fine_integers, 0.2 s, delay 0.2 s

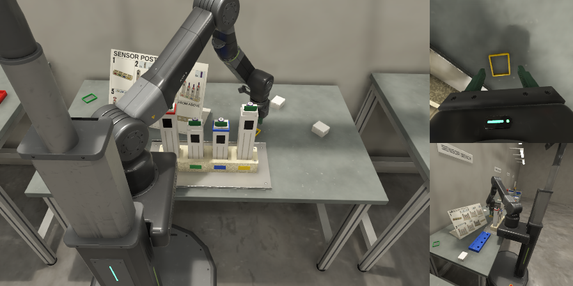R 448 -423 35, 0 1 -100, 78 -63 0, 73. Base. Camera -521 -247 926, 70 -1 -72, 1 -100 2
44833,-42315,3493,-28304,-13522,-31,7276,0,0,0

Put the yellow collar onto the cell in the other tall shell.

44930,-41799,2425,-28174,-13763,-22,7276,-2,2,0
